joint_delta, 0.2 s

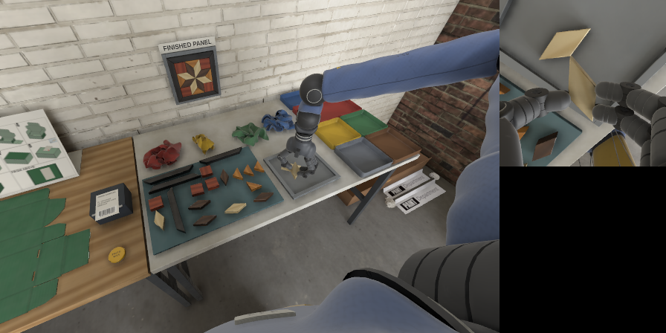R joints 106 59 -125 119 -68 -3 -77, 618 -392 872, 0 0 -100, -73 -69 0, 26, tips 0 -26 159, 15 23 161, -15 23 161. Torso joints 725. Camera 130 -33 1539, 63 -21 -74, -31 -95 0

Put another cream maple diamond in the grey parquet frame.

R492526496477498496370485t500515492i500488494m500488495 T501
